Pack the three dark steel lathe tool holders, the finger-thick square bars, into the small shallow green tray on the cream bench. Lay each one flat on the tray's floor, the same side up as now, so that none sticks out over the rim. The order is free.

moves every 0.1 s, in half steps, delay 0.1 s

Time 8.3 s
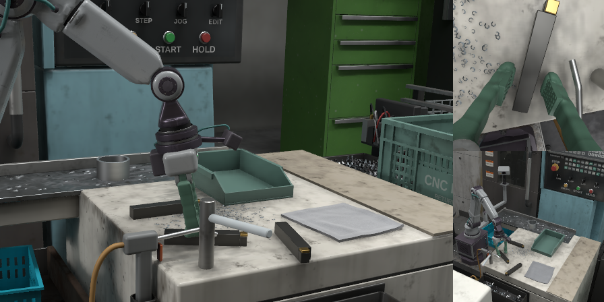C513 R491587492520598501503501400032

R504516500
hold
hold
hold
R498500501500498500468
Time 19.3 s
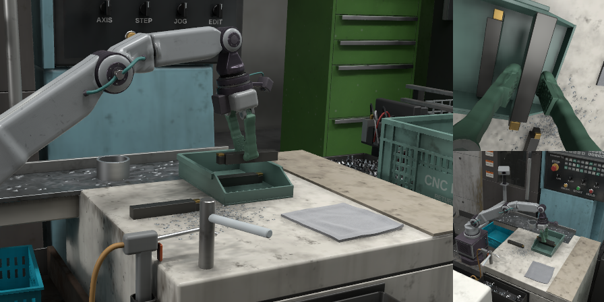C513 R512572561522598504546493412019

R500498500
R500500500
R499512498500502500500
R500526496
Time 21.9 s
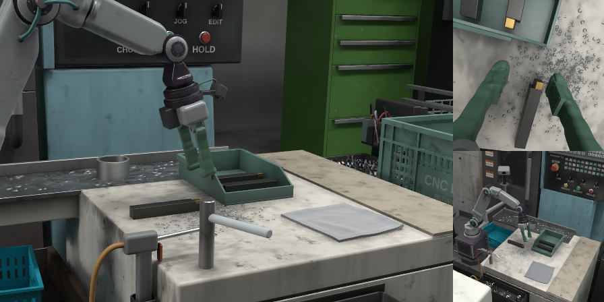C513 R487575537526596512547498411047

R431512436503498498500
R450514453
R468512472
R486506487
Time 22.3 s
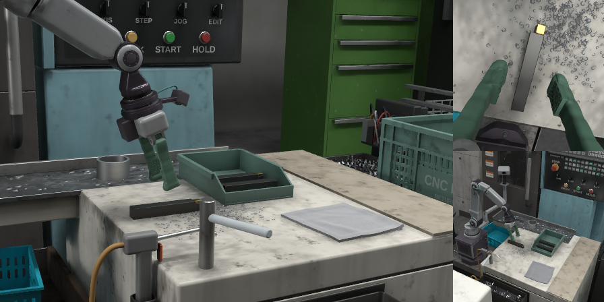C513 R474577525528595515548500412048

hold
hold
R505514504501500502492
R509530508501502502500
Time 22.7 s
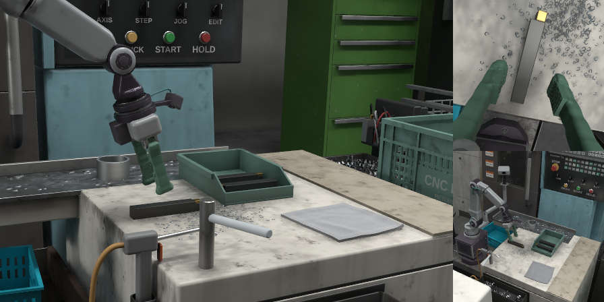C513 R473578524527595515548500412048

R512538509
R512540509
R511534507
R507524505
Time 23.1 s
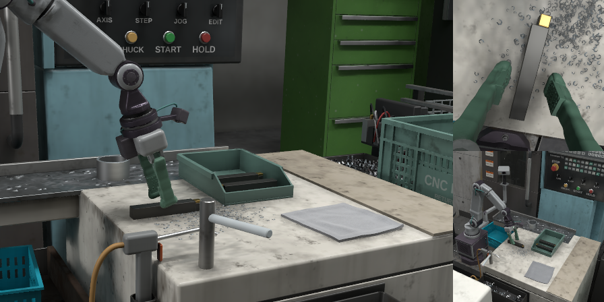C513 R476587526527595515547500412040

R504512502
R500504500
hold
hold
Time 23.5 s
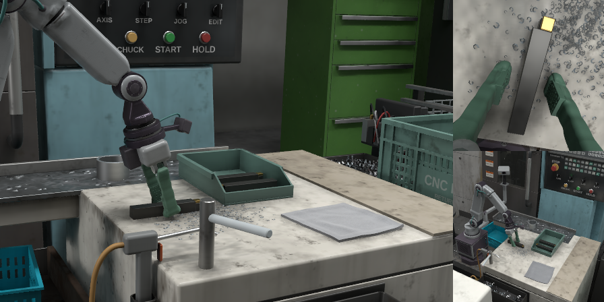C513 R476589526527595515547500412040

R500500500499500498460
hold
hold
hold
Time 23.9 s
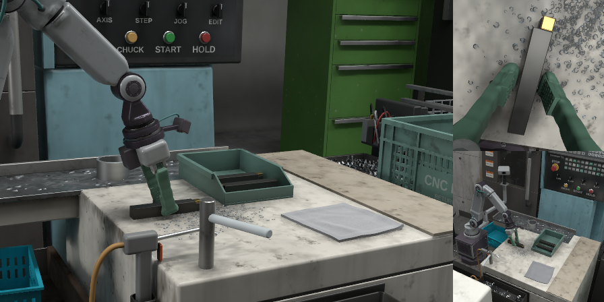C513 R476589527528595514547500412019

hold
hold
R500496500
R500478500
R502454503
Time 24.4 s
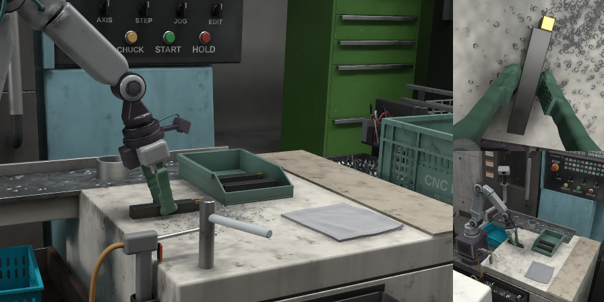C513 R476587526527595514547500412019

R509426520
R518410540
R530430573
R542464601
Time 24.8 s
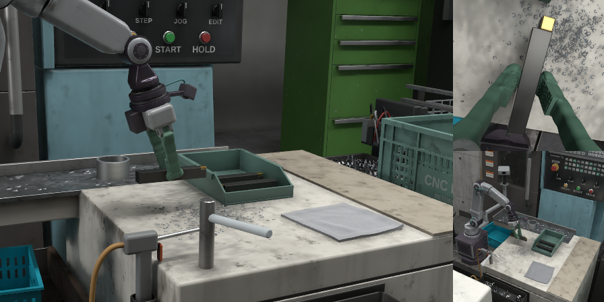C513 R480571536527595514547500412019

R547486614
R546494617502500499500
R543500611
R542502601
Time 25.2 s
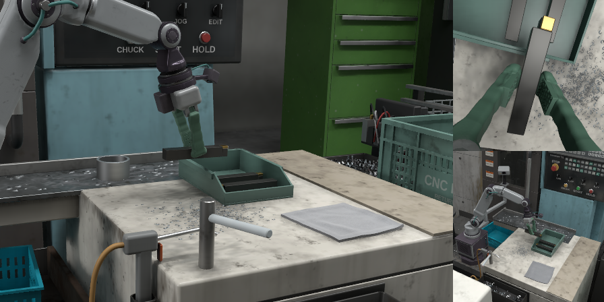C513 R489570560527595513546499411019

R537502589
R532504576
R528506569
R526508561
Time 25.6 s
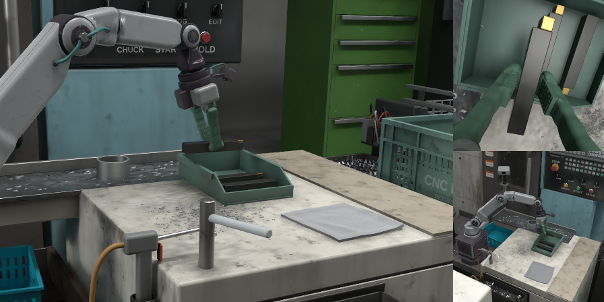C513 R496571578527595514546500411019

R522508550
R513506531
R506500515
hold
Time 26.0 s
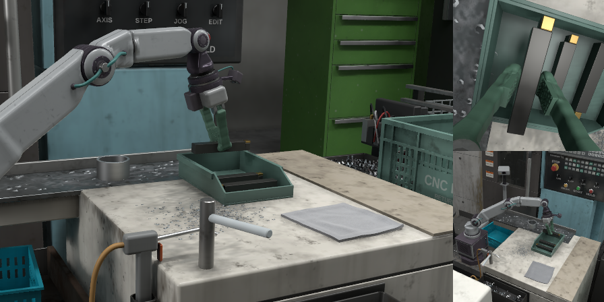C513 R500573585527595514546500411019

R500498500
hold
hold
R500512500500502500500
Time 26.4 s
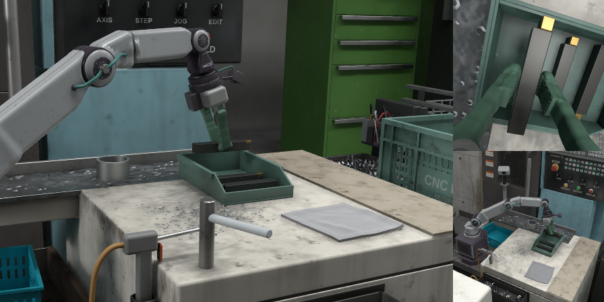C513 R500573585527595514547500411019

R503528501
R500542500
R499548498
R499542498
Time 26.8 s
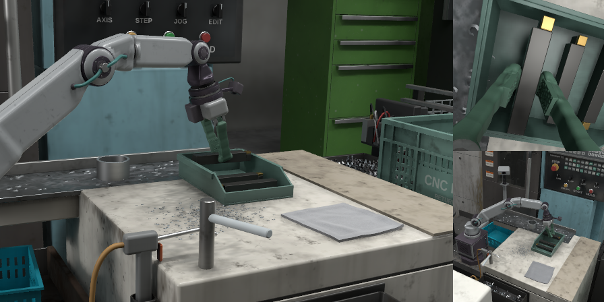C513 R500582585527595514546500411019

R500530500
R500520500
R500516500500500500515
R500508500500500500513
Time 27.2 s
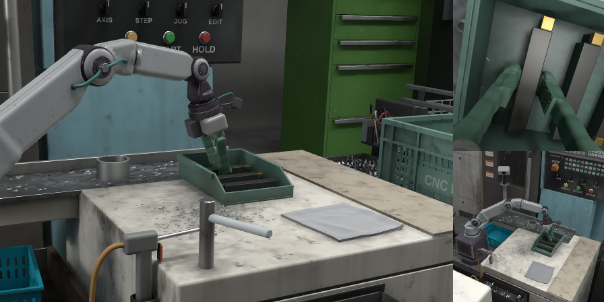C513 R500587586528595514546500411025

hold
hold
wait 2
R497480499
R495458496
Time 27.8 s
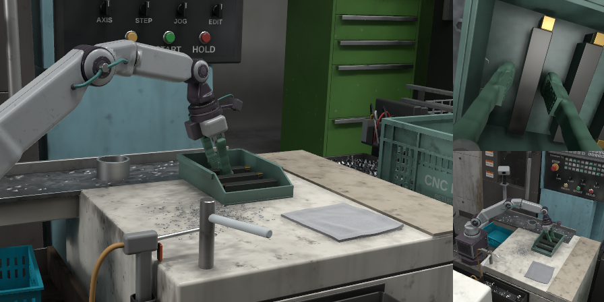C513 R500587585527595514546500411032

R493430495
R487410494498500504533
R472402479496500509500
R458406462494500513540
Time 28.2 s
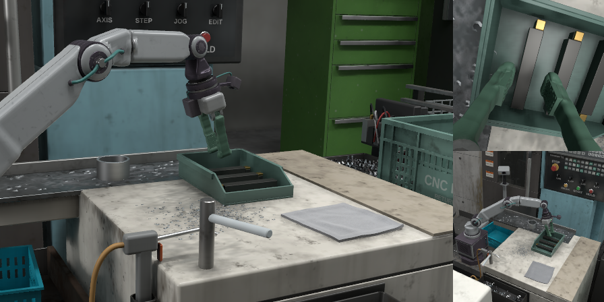C513 R497571584526596513546500411038

R448426449491500517540
R444450442491500517535
R453472451494500510500
R467484466497500506500
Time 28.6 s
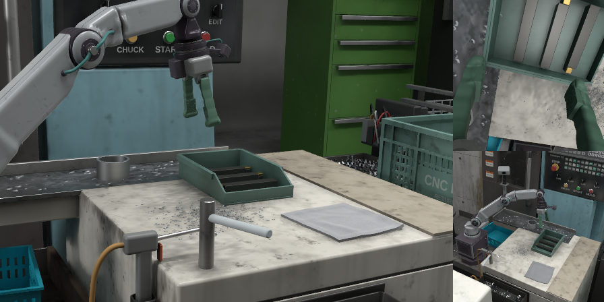C513 R486556573516598508546500411100

R484492484
hold
hold
hold
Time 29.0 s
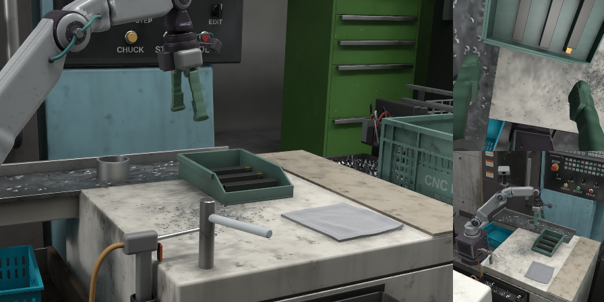C513 R483555570514599507546500411100

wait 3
R499500498
hold
R500500500
hold
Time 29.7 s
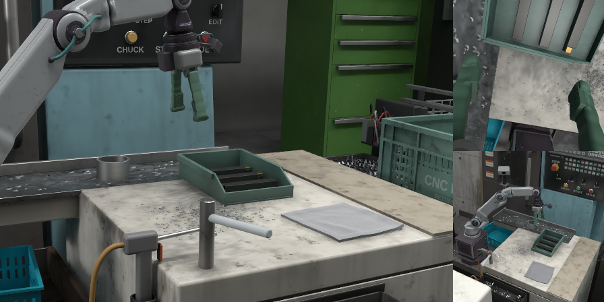C513 R483555570514599507546500411100

hold
hold
hold
hold
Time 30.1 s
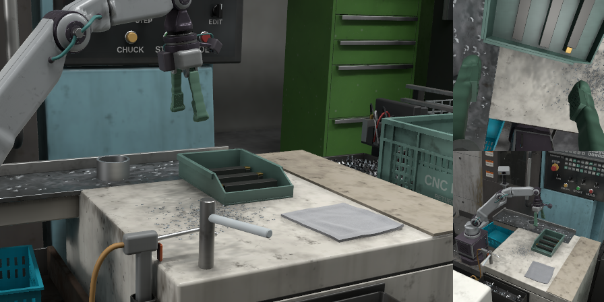C513 R483555570514599507546500411100

hold
hold
hold
hold
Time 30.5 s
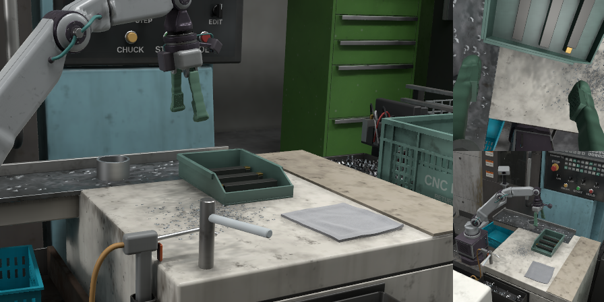C513 R483555570514599507546500411100

done
